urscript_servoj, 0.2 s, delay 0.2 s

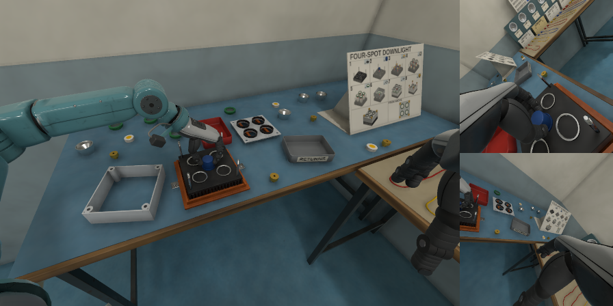R joints 119 29 -63 133 86 -115 99, 399 -93 250, 0 0 -100, 100 0 0, 96, tips 15 -12 123, 21 106 124, 4 106 125. L joints 91 72 -77 114 90 -55 -5, 517 275 70, 0 0 -100, -71 70 0, 24, tips 14 -27 124, 21 -66 125, 4 -67 125. Torso joints 183. Base. Camera 199 39 442, 67 35 -66, 46 -89 0
servoj([2.0686, 0.4990, -1.0936, 2.3273, 1.4951, -2.0059, 1.7279]) # right
rq_move(0) # right
set_thumb([0.015, -0.012, 0.123]) # right
set_index([0.021, 0.106, 0.124]) # right
set_middle([0.004, 0.106, 0.125]) # right
servoj([1.5841, 1.2627, -1.3415, 1.9821, 1.5622, -0.9603, -0.0860]) # left
rq_move(192) # left
set_thumb([0.014, -0.027, 0.124]) # left
set_index([0.021, -0.066, 0.125]) # left
set_middle([0.004, -0.067, 0.125]) # left
set_torso([0.183])
set_base([0.000, 0.000, 0.0000])

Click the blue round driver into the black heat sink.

servoj([2.0690, 0.4982, -1.0937, 2.3269, 1.4953, -2.0062, 1.7282]) # right
servoj([1.5723, 1.2664, -1.3455, 1.9859, 1.5562, -0.9478, -0.0914]) # left
rq_move(232) # left
set_thumb([0.017, -0.042, 0.120]) # left
set_index([0.020, -0.056, 0.122]) # left
set_middle([0.004, -0.061, 0.123]) # left
set_base([0.000, 0.000, 0.0001])
